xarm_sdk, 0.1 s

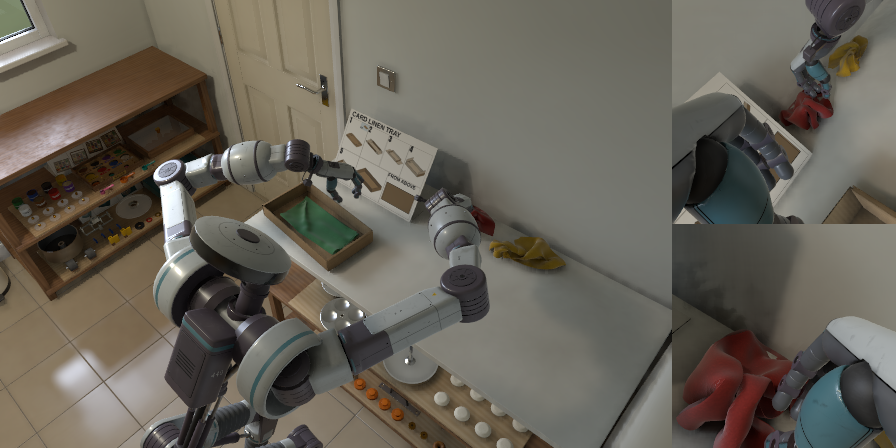R 994 -57 860, 14 1 -99, 99 1 14, 22, tips 21 37 153, 30 79 154, 6 79 154. L 723 228 1002, 15 -9 -98, -86 49 -17, 38, tips 21 -29 153, 30 -88 155, 6 -87 155. Base. Camera -260 -816 2293, 47 53 -71, 71 -70 -6
right.set_servo_cartesian([994.1, -56.8, 860.0, 171.9, -0.5, 90.5])
right.set_gripper_position(155)
right.move_thumb(21.3, 36.8, 153.1)
right.move_index(29.8, 78.7, 154.4)
right.move_middle(5.8, 79.2, 154.3)
left.set_servo_cartesian([723.3, 227.7, 1001.8, -170.0, -0.1, -119.8])
left.set_gripper_position(274)
left.move_thumb(21.0, -28.7, 153.3)
left.move_index(30.2, -87.6, 154.8)
left.move_middle(5.6, -87.5, 154.7)
base.move(0.0, 0.0, 0.0)

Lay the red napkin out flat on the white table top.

right.set_servo_cartesian([995.2, -56.3, 852.1, 174.0, 0.0, 82.1])
right.move_thumb(21.4, 36.8, 153.1)
right.move_index(29.8, 78.8, 154.4)
right.move_middle(5.8, 78.8, 154.3)
left.set_servo_cartesian([723.6, 227.7, 1001.7, -170.0, -0.2, -119.8])
left.set_gripper_position(276)
left.move_thumb(21.1, -28.5, 153.3)
left.move_index(30.1, -87.7, 154.8)
left.move_middle(5.7, -86.9, 154.6)
base.move(-0.1, 0.0, 0.0)
